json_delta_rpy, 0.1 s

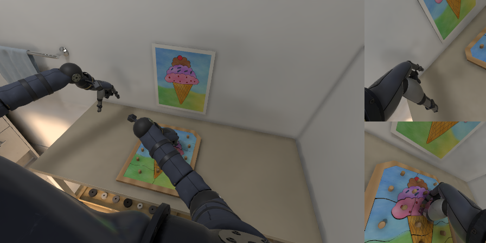R 536 0 33, -2 -2 -100, 89 -46 -1, 1, tips 15 34 124, 16 57 125, 6 43 69, -10 41 61, -22 41 55. L 637 310 131, 0 0 -100, -97 26 0, 72, tips 15 12 123, 15 -106 124, 7 -44 74, -10 -40 66, -21 -39 59. Base. Camera 62 -170 656, 71 16 -68, 25 -97 4

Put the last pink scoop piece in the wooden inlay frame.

{"right": {"grip": 0.00}}
